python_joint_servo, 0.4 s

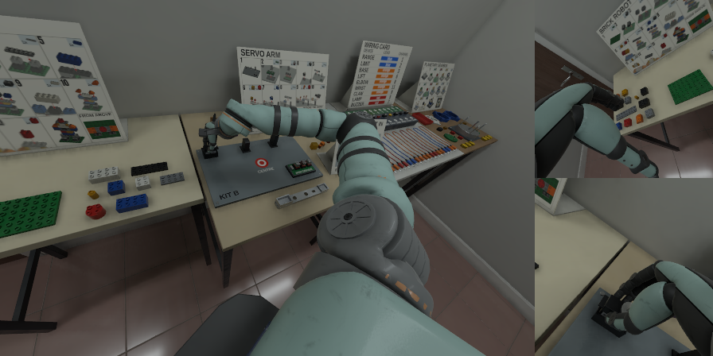R joints 52 83 -42 116 -150 71 -117, 564 -322 853, 13 23 -97, 92 -38 3, 19, tips 12 22 104, 18 54 105, 3 54 105. L joints 106 90 -54 118 123 -107 90, 492 252 1102, 0 0 -100, -100 0 0, 81, tips 13 10 103, 18 -89 104, 3 -90 105. Torso joints 155. Base. Head -49 41. Camera 174 -64 1262, 32 -57 -75, -73 -65 19
right.servo_j([0.905, 1.456, -0.730, 2.020, -2.613, 1.238, -2.040])
right.gripper.move(0.019)
right.move_thumb(0.012, 0.022, 0.104)
right.move_index(0.018, 0.054, 0.105)
right.move_middle(0.003, 0.054, 0.105)
left.servo_j([1.854, 1.563, -0.949, 2.065, 2.151, -1.870, 1.575])
left.gripper.move(0.081)
left.move_thumb(0.013, 0.010, 0.103)
left.move_index(0.018, -0.089, 0.104)
left.move_middle(0.003, -0.090, 0.105)
torso.move(0.155)
base.move(0.000, 0.000, 0.000)
head.move(-0.857, 0.710)

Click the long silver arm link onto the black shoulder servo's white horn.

right.servo_j([0.905, 1.456, -0.731, 2.019, -2.611, 1.239, -2.041])
right.gripper.move(0.031)
right.move_thumb(0.012, 0.017, 0.104)
right.move_index(0.018, 0.061, 0.105)
right.move_middle(0.003, 0.061, 0.105)
left.servo_j([1.853, 1.562, -0.949, 2.064, 2.150, -1.869, 1.574])
